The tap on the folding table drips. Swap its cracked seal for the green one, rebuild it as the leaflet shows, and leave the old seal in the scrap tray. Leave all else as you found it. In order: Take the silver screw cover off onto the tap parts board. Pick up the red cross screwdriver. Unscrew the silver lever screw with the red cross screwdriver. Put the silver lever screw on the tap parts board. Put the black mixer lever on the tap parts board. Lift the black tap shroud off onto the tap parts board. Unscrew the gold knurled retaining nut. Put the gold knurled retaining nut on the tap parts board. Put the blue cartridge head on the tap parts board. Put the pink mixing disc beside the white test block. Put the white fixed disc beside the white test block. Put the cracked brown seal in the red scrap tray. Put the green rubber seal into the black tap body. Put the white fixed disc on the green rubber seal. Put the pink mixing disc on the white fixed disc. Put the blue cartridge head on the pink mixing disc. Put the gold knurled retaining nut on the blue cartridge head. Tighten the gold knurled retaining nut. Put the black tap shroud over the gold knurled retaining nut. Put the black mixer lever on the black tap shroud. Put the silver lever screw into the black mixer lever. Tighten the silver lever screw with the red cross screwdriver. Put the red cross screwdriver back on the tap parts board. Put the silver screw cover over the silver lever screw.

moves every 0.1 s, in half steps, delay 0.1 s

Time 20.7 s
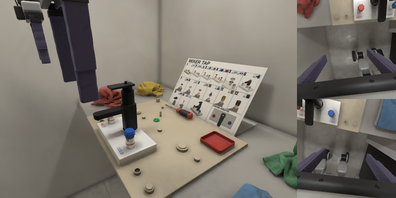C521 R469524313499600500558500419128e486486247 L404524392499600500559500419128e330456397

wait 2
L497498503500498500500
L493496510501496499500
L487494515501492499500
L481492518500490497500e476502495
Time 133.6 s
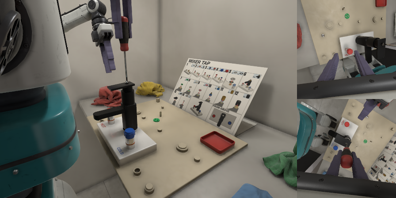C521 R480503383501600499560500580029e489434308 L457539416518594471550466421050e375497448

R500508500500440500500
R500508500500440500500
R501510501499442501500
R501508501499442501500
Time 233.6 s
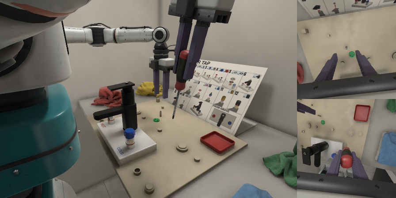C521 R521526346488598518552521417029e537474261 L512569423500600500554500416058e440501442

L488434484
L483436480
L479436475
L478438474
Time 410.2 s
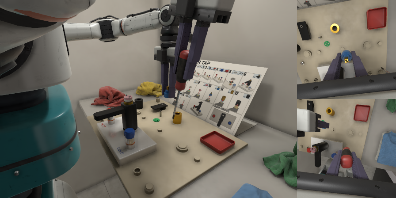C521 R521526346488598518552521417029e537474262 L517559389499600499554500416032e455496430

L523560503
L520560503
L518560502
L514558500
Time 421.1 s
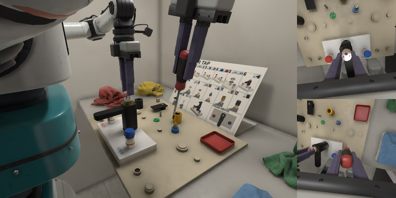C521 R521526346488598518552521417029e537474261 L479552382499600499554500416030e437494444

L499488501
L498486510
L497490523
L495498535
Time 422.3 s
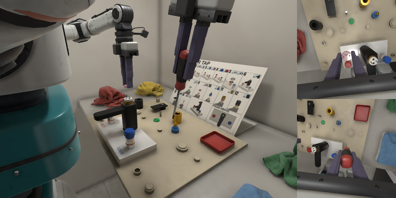C521 R521526346488598518552521417029e537474261 L475554408499600500554500416030e417496451

L490536551
L493544539500500500500
L497550528
L498554524
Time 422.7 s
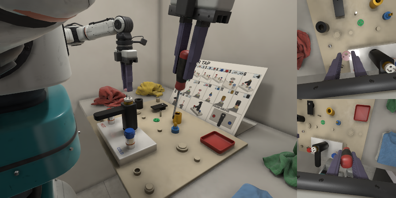C521 R521526346488598518552521417029e537474261 L473562419499600500554500416030e408500452

L498556521
L497558520
L498560518e489514500
L500560514
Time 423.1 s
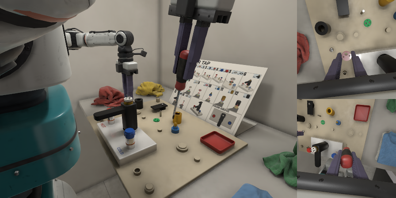C521 R521526346488598518552521417029e537474261 L473575423499600500554500416030e405505453

L501558510
L501556504
L501554501
L501546499
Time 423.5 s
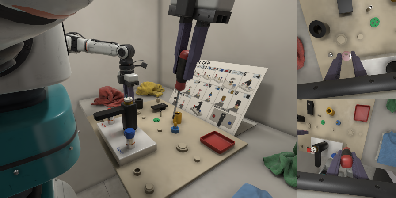C521 R521526346488598518552521417029e537474261 L473588425499600500554500416030e405509452

L499534499
L499524499
L501514499
L501506499
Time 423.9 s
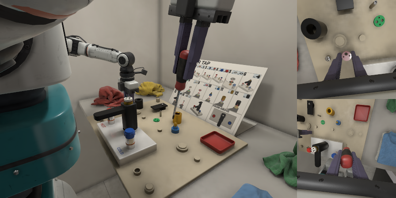C521 R521526346488598518552521417029e537474261 L473595425499600500554500416030e405512452

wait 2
L500500500
L500502500
L500504500
L501504499
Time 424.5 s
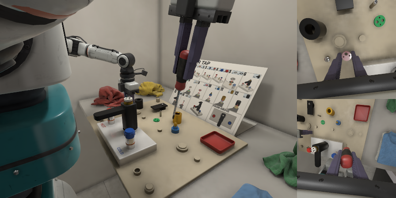C521 R521526346488598518552521417029e537474261 L473596425499600500554500416030e405513452

L501504499
L500504500
L500504500
L501504501
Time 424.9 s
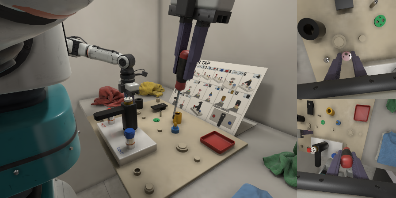C521 R521526346488598518552521417029e537474261 L473597425499600500554500416030e406513451

L500504500
L500506500
hold
L501504501
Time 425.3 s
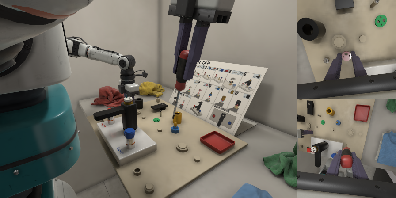C521 R521526346488598518552521417029e537474261 L473598425499600500554500416030e406513451

L500500500
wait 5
L500500500500500500515
L500500500500500500514
hold
hold
hold
hold
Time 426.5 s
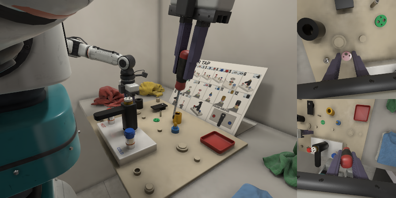C521 R521526346488598518552521417029e537474261 L473598425499600500554500416044e406513451

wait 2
L501494499
L501486499
L500476500
L500468503
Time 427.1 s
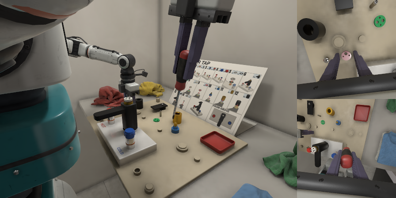C521 R521526346488598518552521417029e537474261 L474597424499600500554500416044e406513451

L500458503
L499448501
L501438499
L503436497
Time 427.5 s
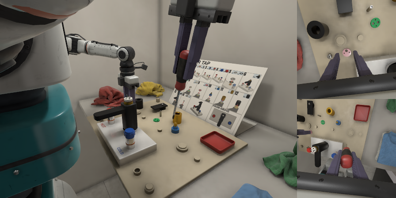C521 R521526346488598518552521417029e537474261 L474587425500600500554500416044e405510452

L506436492
L505436485
L505436479
L505436476e517472500
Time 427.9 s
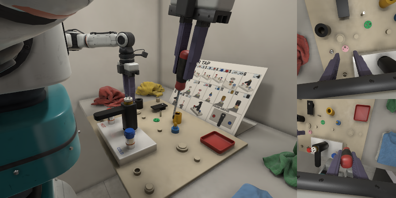C521 R521526346488598518552521417029e537474261 L475573423500600500554500416044e406505452

L503438475e521472499
L504440469e524474499
L505448462
L511454456
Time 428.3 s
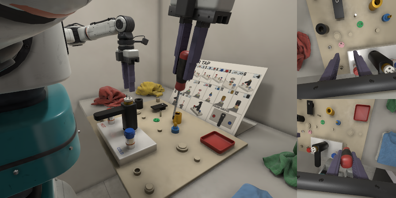C521 R521527346488598518552521417029e538474261 L475559417499600500554500416044e411500452

L511466448
L507474441
L504482435
L503490431
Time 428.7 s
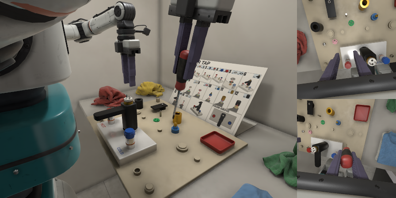C521 R521526346488598518552521417029e538474261 L477551406499600500554501416044e420496450

L504494432
L504496432
L504500438
L504506446e537488481
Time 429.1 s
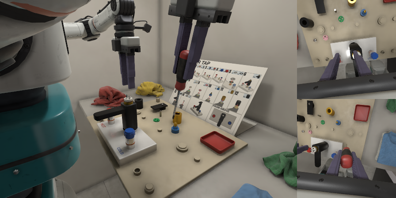C521 R521526346488598518552521417029e537474261 L478549391499600500554501416044e431494446

L502516465e523498489
L500524486
L500524497
L497520500
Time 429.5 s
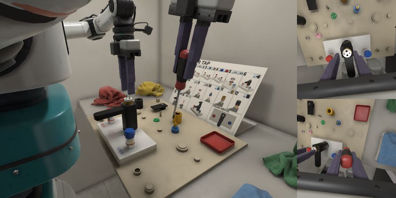C521 R521526346488598518552521417029e537474261 L479552383499600500554501416044e437494444

hold
L500502500
hold
hold
L500504500
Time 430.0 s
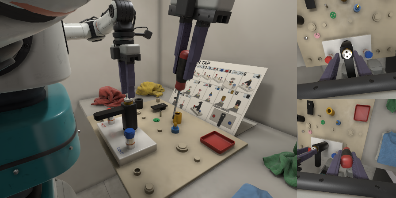C521 R521526346488598518552521417029e538474261 L479554383499600500554500416044e437495444

L500508500
L501510499
L501510499
L501510499
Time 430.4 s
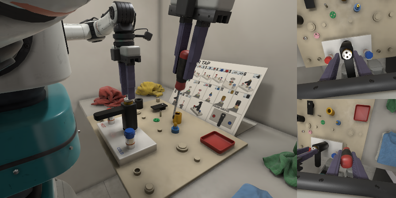C521 R521526346488598518552521417029e538474261 L479556382499600500554500416044e437496444

L500510500
L500508500
L500506500
hold
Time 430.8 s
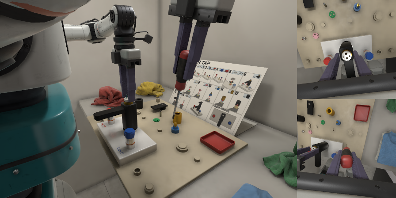C521 R521526346488598518552521417029e538474261 L479558382499600500554500416044e437497444

hold
hold
L500500500500502500460
L500500500500502500460
L500500500500500500460
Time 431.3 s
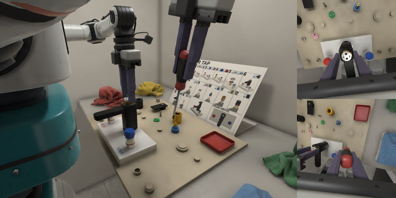C521 R521526346488598518552521417029e538474261 L479558382499600500554500416044e437498444

hold
L500500500500500500464
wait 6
L500496500
L500492500
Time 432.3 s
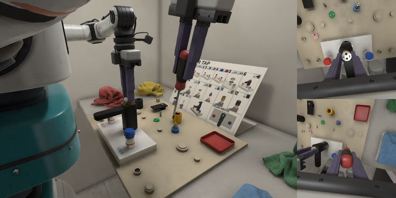C521 R521526346488598518552521417029e538474261 L479558382499600500554500416030e437498444

L499492499
L499492499
L500492500
L500492500
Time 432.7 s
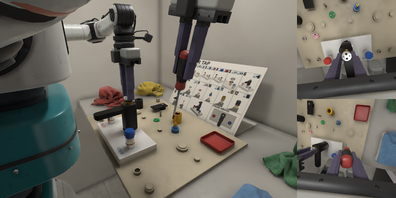C521 R521526346488598518552521417029e538474261 L479557382499600500554500416030e437497444

L500494500
L497494500
L499492501
L500492500
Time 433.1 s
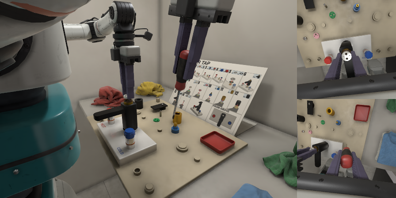C521 R521526346488598518552521417029e538474261 L479555382499600500554500416030e437496444

L499494499
L499494499
L499492499
hold
